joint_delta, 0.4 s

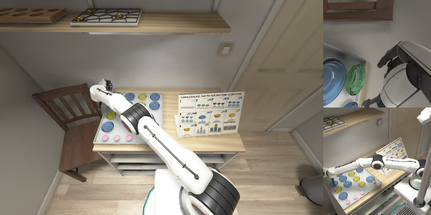R joints -46 74 39 -74 37 11, 797 545 90, 60 -42 -68, 57 82 -1, 69, tips 21 5 177, 21 128 178, 9 62 105, -14 57 94, -30 55 85. Torso joints 586. Base. Head 0 50. Camera 19 160 828, 64 0 -77, 0 -100 0

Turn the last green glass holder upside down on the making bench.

R501522490483487529500t500499499i500501500m500500500r500500500l500500500 B500500500
